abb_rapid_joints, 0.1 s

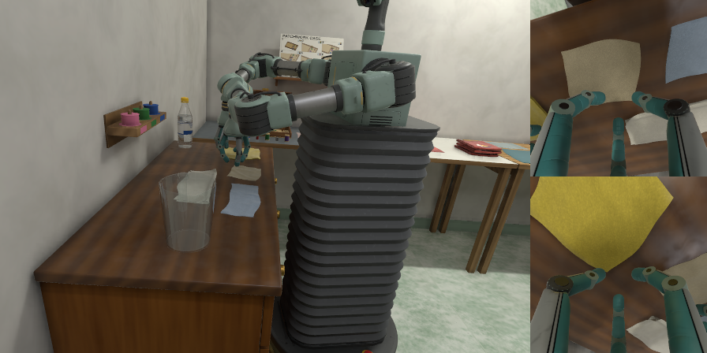R joints 93 48 -108 113 -121 88 121, 449 -240 204, 0 1 -100, -15 99 1, 44, tips 0 -30 146, 26 15 146, -26 15 147. L joints 74 2 -83 94 -147 121 148, 426 -77 206, 0 1 -100, -15 99 1, 44, tips 0 30 147, 26 -15 146, -26 -15 147. Torso joints 396. Base. Camera 492 1032 565, -15 -92 -35, -99 13 7
T_ROB_R: MoveAbsJ [92.6,48.1,-107.8,113.2,-120.9,88.5,120.8], vmax, fine, tool0;
T_ROB_R: g_MoveTo 44.2;
T_ROB_R: Set_thumb [0.0,-30.0,146.2];
T_ROB_R: Set_index [26.2,14.9,146.5];
T_ROB_R: Set_middle [-26.1,15.0,146.5];
T_ROB_L: MoveAbsJ [73.8,2.2,-83.0,94.3,-147.5,120.6,147.6], vmax, fine, tool0;
T_ROB_L: g_MoveTo 43.9;
T_ROB_L: Set_thumb [0.0,30.2,146.7];
T_ROB_L: Set_index [26.0,-15.1,146.2];
T_ROB_L: Set_middle [-25.5,-15.1,146.5];
Set_torso [396.1];
Set_base [0.0,0.0,0.0];

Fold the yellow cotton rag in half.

T_ROB_R: MoveAbsJ [92.7,48.6,-108.1,113.3,-120.9,88.6,120.0], vmax, fine, tool0;
T_ROB_R: g_MoveTo 44.5;
T_ROB_R: Set_thumb [0.0,-29.8,146.8];
T_ROB_R: Set_index [26.3,15.0,146.4];
T_ROB_R: Set_middle [-26.2,14.9,146.4];
T_ROB_L: MoveAbsJ [73.4,1.3,-82.8,94.1,-147.9,120.7,148.7], vmax, fine, tool0;
T_ROB_L: g_MoveTo 44.8;
T_ROB_L: Set_thumb [0.0,29.6,146.4];
T_ROB_L: Set_index [26.2,-15.1,146.2];
T_ROB_L: Set_middle [-26.2,-15.4,146.3];
Set_base [0.0,-0.1,0.0];
